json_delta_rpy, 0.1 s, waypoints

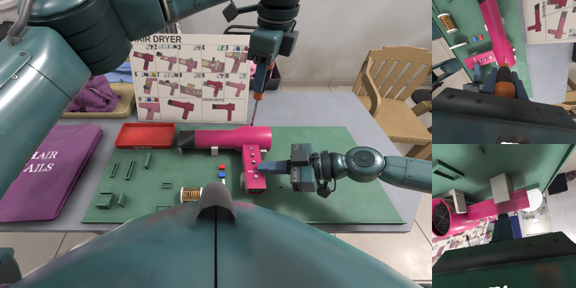R 354 -124 93, 24 86 -46, -96 27 0, 0. L 482 -107 265, 1 0 -100, 86 -51 1, 29. Base. Head 0 52. Camera 104 0 510, 62 0 -78, 0 -100 0

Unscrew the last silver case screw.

{"right": {"position": {"x": -0.4, "y": -0.8, "z": -3.1}, "rotation": {"roll": -0.4, "pitch": 0.3, "yaw": 0.0}}, "left": {"position": {"x": 7.6, "y": 0.2, "z": 0.1}, "rotation": {"roll": 0.1, "pitch": -0.6, "yaw": -15.7}, "grip": 0.00}, "base": {"forward": -0.5, "left": -0.1, "turn_left": 0.0}, "head": {"pan": 0.1, "tilt": -0.2}}
